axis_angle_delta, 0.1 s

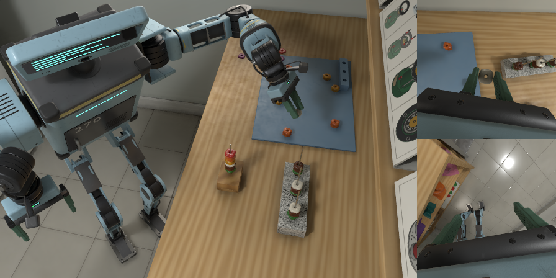R 431 -291 243, 0 0 -100, 0 -100 0, 110. L 529 481 184, 54 20 -82, 35 -94 0, 32. Base. Camera 1048 -246 1055, -53 38 -76, 62 78 -4

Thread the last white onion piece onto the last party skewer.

right position: 0.0 0.0 0.0; rotation: 0.98 0.21 0.01 0.1
left position: 3.8 -3.5 1.0; rotation: 0.00 0.00 1.00 1.0; gripper: 2.3
base: 0.0 0.0 0.0
